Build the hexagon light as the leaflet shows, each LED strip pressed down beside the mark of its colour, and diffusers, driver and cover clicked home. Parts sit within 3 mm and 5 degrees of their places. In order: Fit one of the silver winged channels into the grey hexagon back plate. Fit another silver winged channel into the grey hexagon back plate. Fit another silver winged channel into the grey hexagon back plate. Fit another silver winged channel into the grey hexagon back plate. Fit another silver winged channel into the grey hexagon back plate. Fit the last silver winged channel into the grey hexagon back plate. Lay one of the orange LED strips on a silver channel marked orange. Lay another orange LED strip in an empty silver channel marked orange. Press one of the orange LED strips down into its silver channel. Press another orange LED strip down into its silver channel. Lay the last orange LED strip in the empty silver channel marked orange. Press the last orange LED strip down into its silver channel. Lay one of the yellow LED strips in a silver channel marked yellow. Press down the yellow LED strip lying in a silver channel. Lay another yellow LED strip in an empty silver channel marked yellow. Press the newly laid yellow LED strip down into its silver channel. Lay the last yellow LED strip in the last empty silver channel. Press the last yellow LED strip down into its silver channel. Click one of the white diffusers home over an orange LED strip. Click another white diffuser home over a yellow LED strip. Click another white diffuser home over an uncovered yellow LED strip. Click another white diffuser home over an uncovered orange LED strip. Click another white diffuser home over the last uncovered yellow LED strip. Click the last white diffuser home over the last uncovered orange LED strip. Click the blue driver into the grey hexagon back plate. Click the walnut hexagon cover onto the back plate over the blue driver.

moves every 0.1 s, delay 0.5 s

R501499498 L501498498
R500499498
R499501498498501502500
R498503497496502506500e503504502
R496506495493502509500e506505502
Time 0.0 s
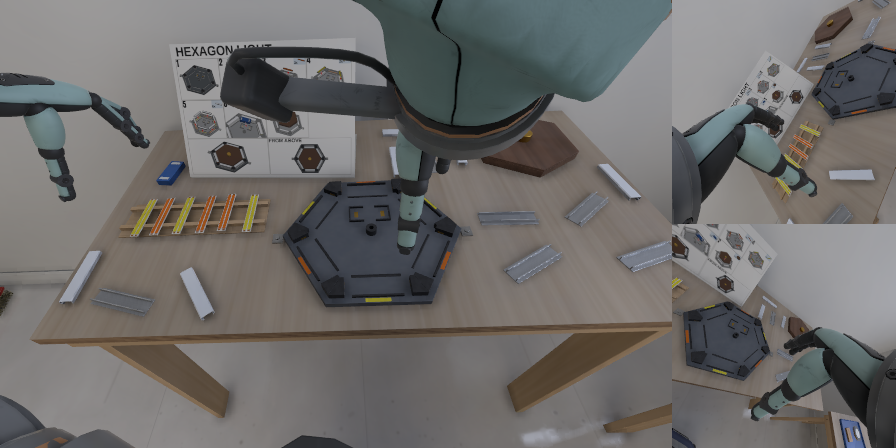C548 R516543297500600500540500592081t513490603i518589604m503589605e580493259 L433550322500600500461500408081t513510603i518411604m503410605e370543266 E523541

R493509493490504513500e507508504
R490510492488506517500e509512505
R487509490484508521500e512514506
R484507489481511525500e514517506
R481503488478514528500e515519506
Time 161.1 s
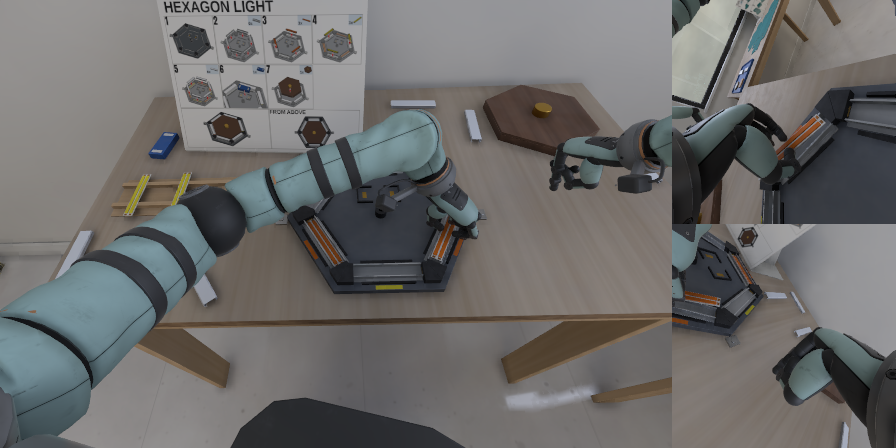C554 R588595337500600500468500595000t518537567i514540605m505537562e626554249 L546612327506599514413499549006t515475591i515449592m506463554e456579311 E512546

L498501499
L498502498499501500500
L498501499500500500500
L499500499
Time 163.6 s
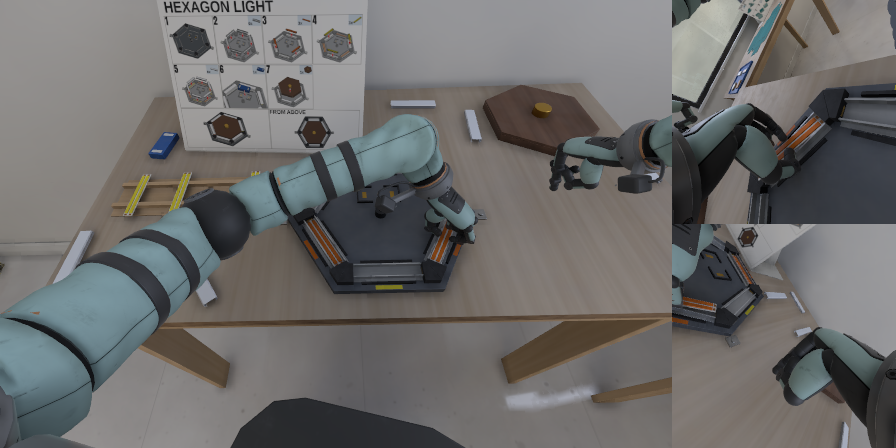C554 R588595337500600500468500595000t518537567i514540605m505537562e626554249 L546616326505600507413500550006t515475591i515449592m506463554e457580310 E512546

Lm500500505
hold
Li500500499
Lm500500501
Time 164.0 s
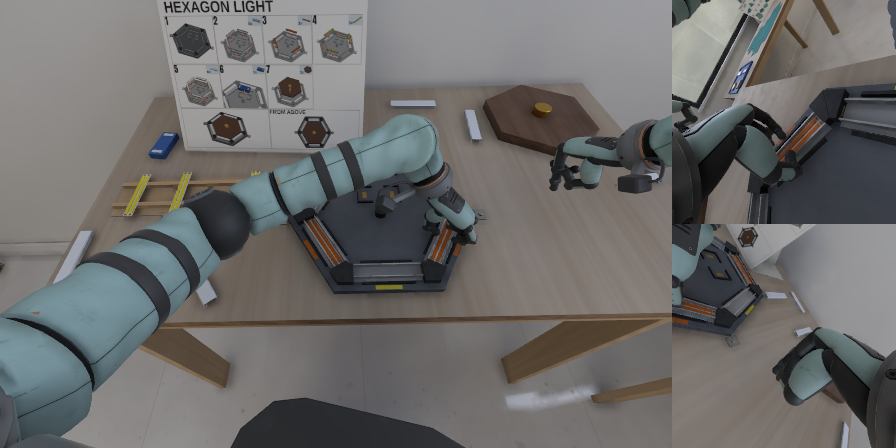C554 R588595337500600500468500595000t518537567i514540605m505537562e626554249 L546616326505600507413500550014t514480591i514444592m506463556e457580310 E512546

hold
hold
R497498498 L498495499
R495499498 L497490500
R493499498500499500500 L492483501
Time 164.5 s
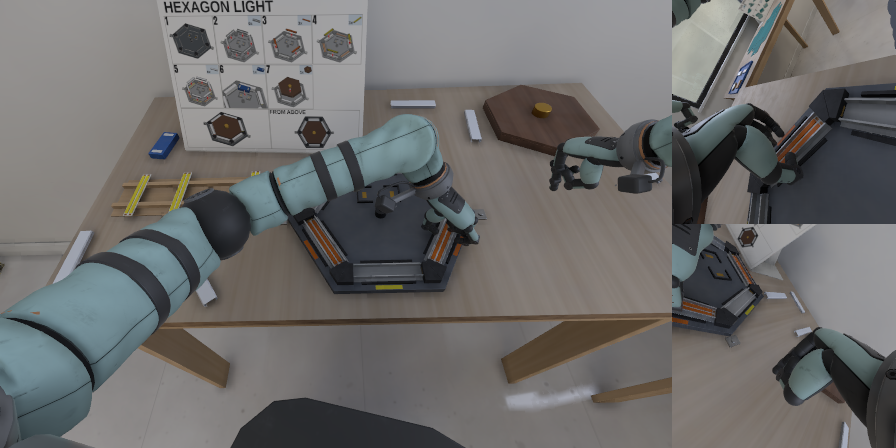C554 R588595337500600500468500595000t518537567i514540605m505537562e626554249 L546616326505600507413500550016t514481591i514441591m505463562e457580310 E512546

R490499497 L486477502500499500500
R487499496 L477476505500497500500
R485499495500499500500 L467478508499496500500
R483499494 L462482509499496500500
R483499494500499500500 L459486509499496500500
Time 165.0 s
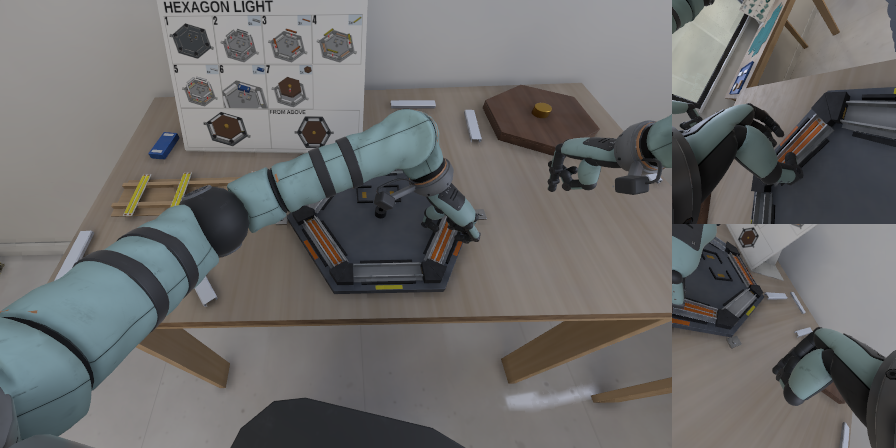C554 R587595337500600500467500595000t518537567i514540605m505537562e626554249 L545613326505600507413500550016t514481591i514441591m505463562e457579310 E512546

R484499495 L457490509499496501500
R485500496500499500500 L456492509498495501500
R485500496 L457494509498495501500
R485500496500499500500 L457496510499495500500
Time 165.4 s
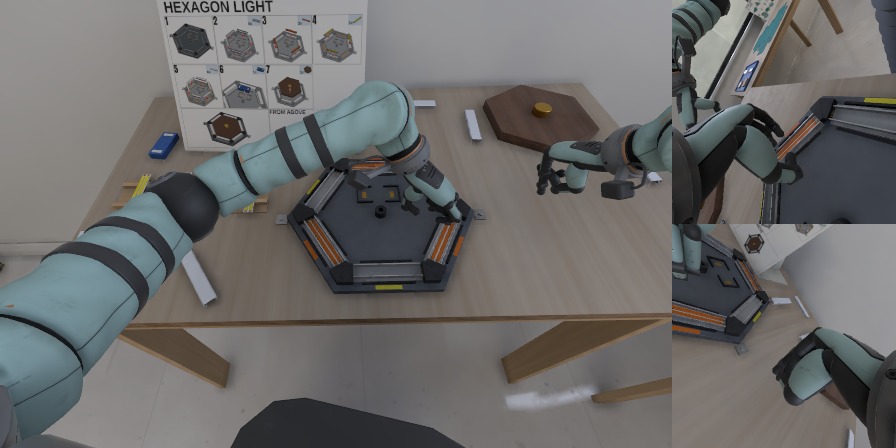C554 R582596336500600500466500594000t518537567i514540605m505537562e626555249 L534604330505600508411501545016t514481591i514441591m505463562e447575314 E512546

R484500496 L456497510499496500500e469500491
R483499495500499500500 L456497510499496501500
R484499495 L457498510499495501500
R485500495500499500500 L457498510499495501500
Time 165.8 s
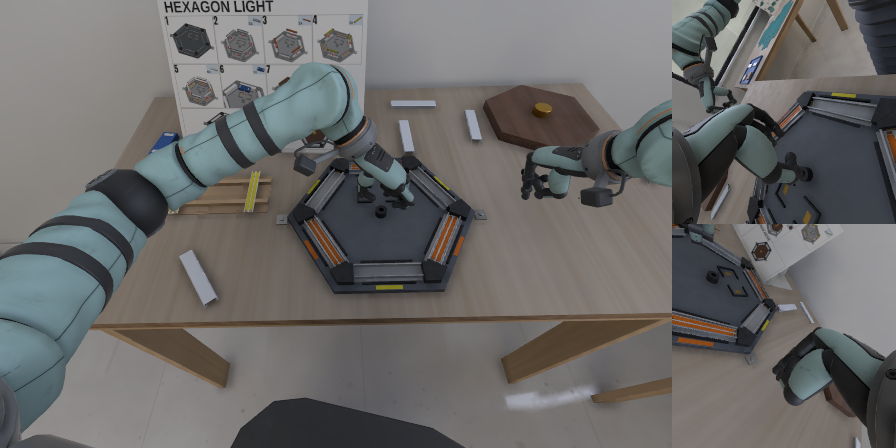C554 R575596334500600500465500594000t518537567i514540605m505537562e625555251 L515600334504600507408501539016t514481591i514441591m505463562e431573314 E512546

R484500495500498500500 L456499510498495501500
R485500495 L455500511499495501500
R486501496 L456500511499495501500
R485502496500499500500 L456501510499495500500
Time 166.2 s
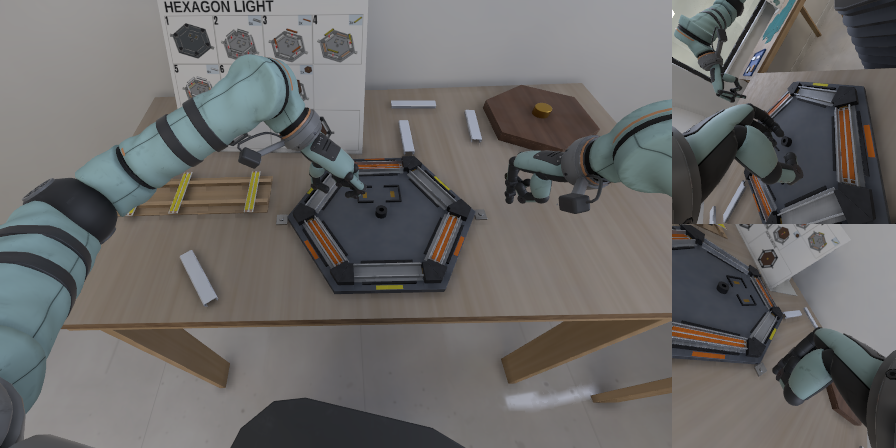C554 R569597332500600500464500593000t518537567i514540605m505537562e624556253 L496599339503600506405501532016t514481591i514441591m505463562e415572310 E512546

R485502496 L457501510499495500500
R486502495500499500500 L457501511499495501500
R486503495 L458502511499495501500
R487505496500499500500 L459503510499496501500
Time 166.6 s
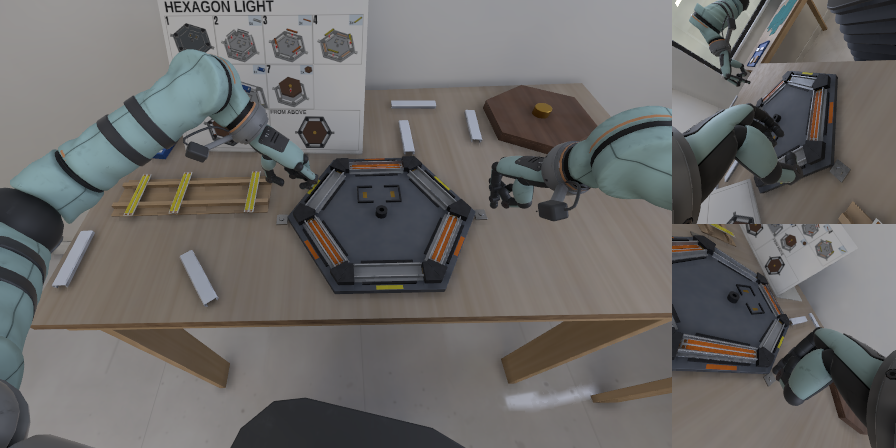C554 R562597331500600500462500593000t518537567i514540605m505537562e623557256 L477599344502600504403501524016t514481591i514441591m505463562e402570304 E512546

R487506496 L459503510500496501500
R487506496500499500500 L459504510500495501500
R488508496 L459506509499495501500
R490510495 L460508508499495501500
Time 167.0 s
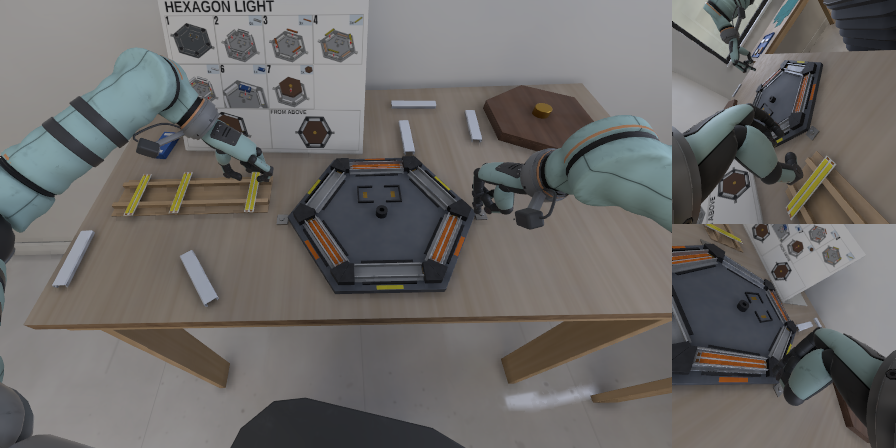C554 R556599329500600500461500592000t518537567i514540605m505537562e621559259 L457600350502600503401501517016t514481591i514441591m505463562e393567297 E512546

R493510496500499501500 L463510508500495501500
R495510497 L467511508500496501500
R497509497 L473512506500497501500
R498507498 L479513503500498501500
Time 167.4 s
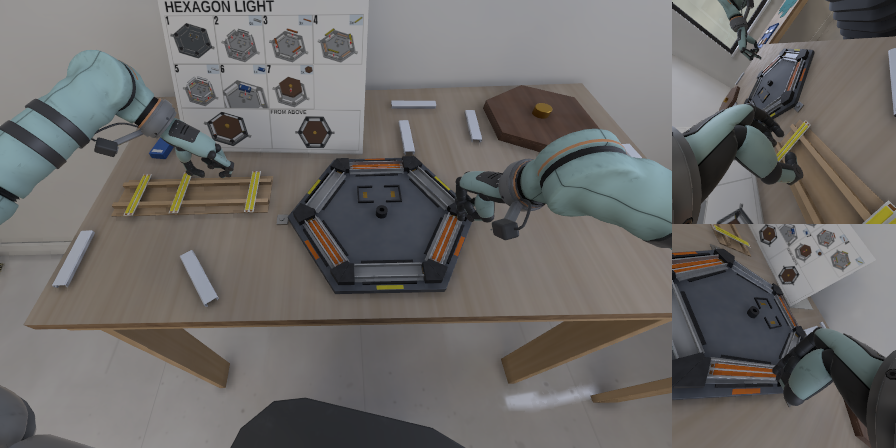C554 R550602328500600500459500591000t518537567i514540605m505537562e618562261 L439603355501600502400501510016t514481591i514441591m505463562e387565292 E512546

R499506499 L486512501
R500505499 L492510501500499501500
R501503499 L497508500
R501501499 L500505499
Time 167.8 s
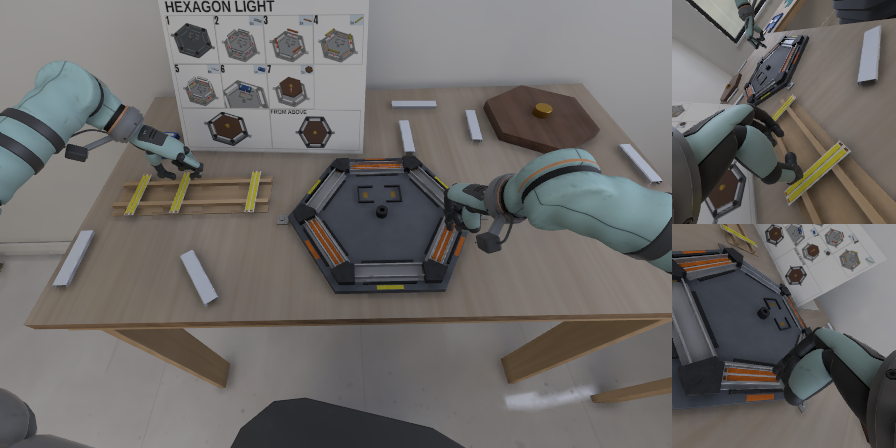C554 R546608327500600500459500591000t518537567i514540605m505537562e617566262 L423608359501600501400501503016t514481591i514441591m505463562e386565290 E512546

R500500499 L501502499
L501500499
hold
hold
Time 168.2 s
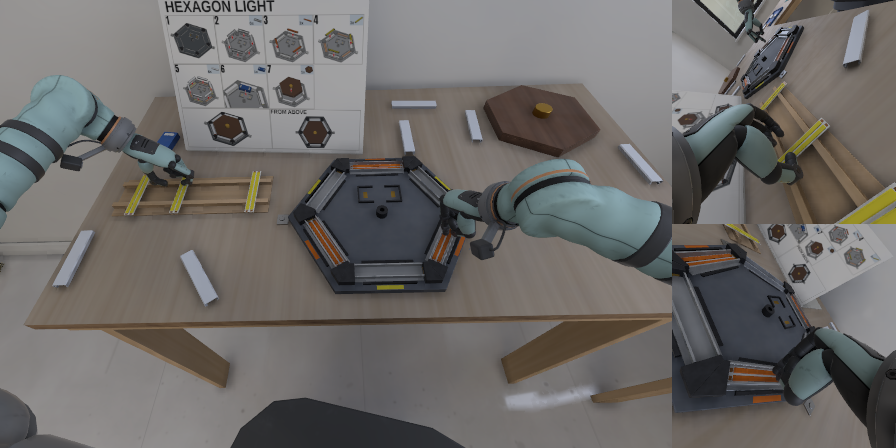C554 R546611327500600500459500591000t518537567i514540605m505537562e616568262 L416614360500600500400500501016t514481591i514441591m505463562e387567290 E512546

hold
hold
R502499498 L501498498
R503499498 L502498498
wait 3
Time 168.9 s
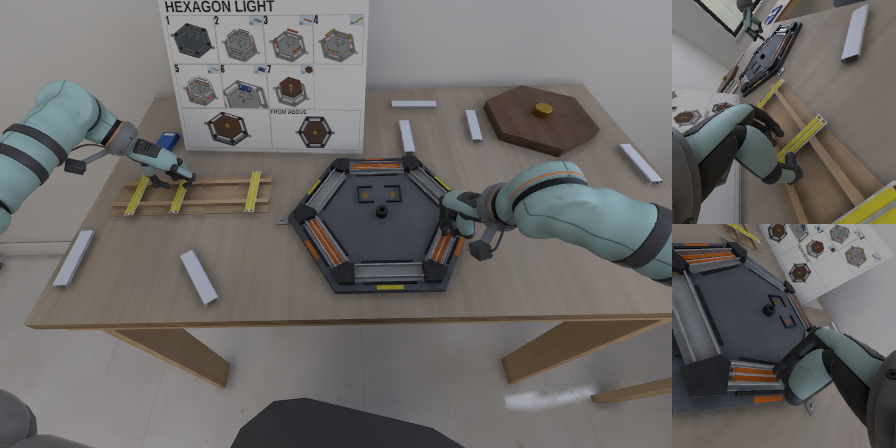C554 R546611327500600500459500591000t518537567i514540605m505537562e616568262 L417616360500600500400500501016t514481591i514441591m505463562e387568291 E512546

R501499499 L501498499
R502501499
R502502499
R501502499
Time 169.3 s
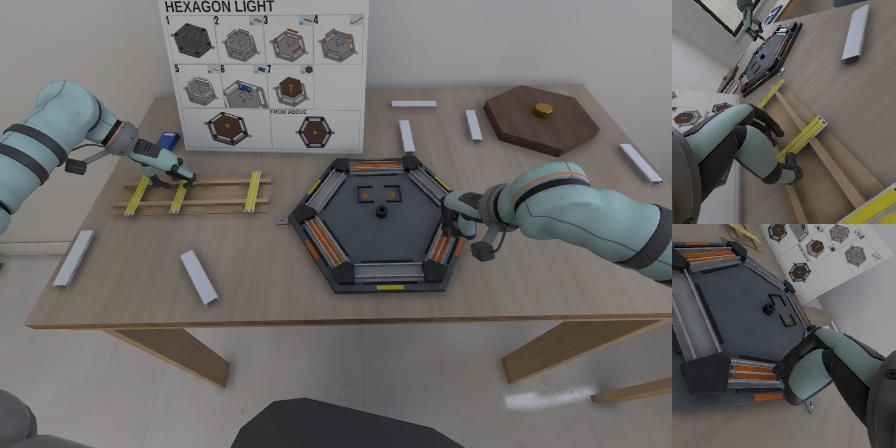C554 R546611327500600500459500591000t518537567i514540605m505537562e616568262 L417616360500600500400500501016t514481591i514441591m505463562e387568290 E512546

R501502499
R501501499
R500501499
R500501499
R501501498
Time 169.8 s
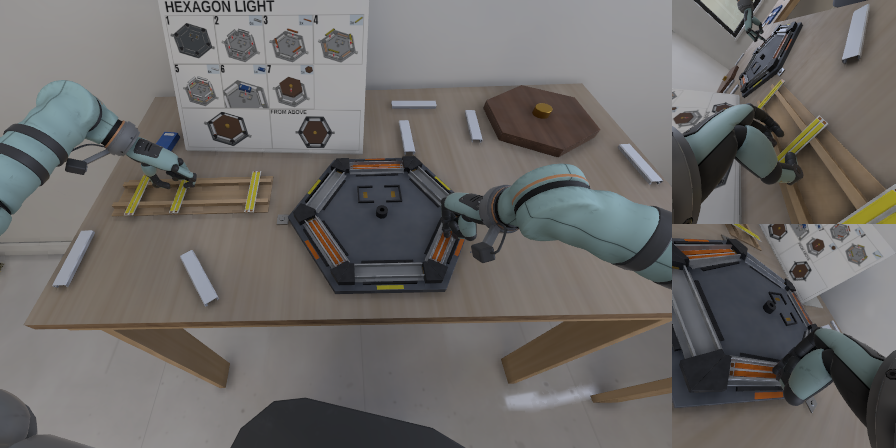C554 R547612327500600500459500591000t518537567i514540605m505537562e616569261 L417616360500600500400500501016t514481591i514441591m505463562e387568291 E512546

R501501498
R501501499
R501502499
hold
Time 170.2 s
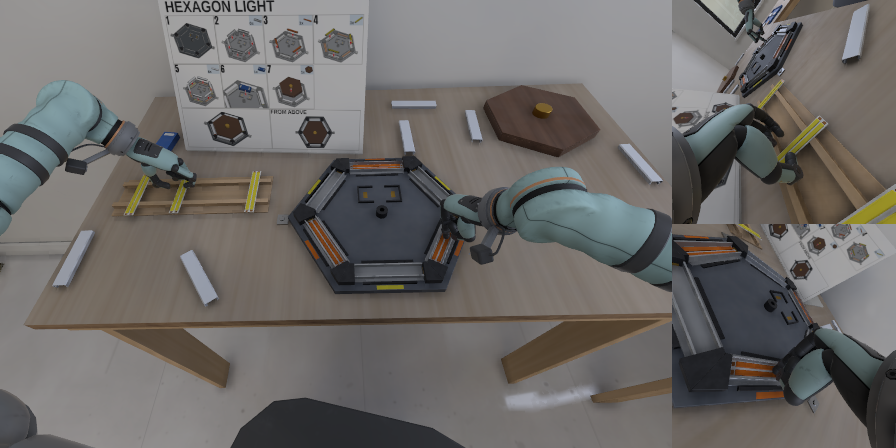C554 R547613327500600500459500591000t518537567i514540605m505537562e616570261 L417616360500600500400500501016t514481591i514441591m505463562e387568291 E512546

hold
L501499499
Ri500502501 L501500499
L502501498
L502502499500499500500
L501502499
L501503499
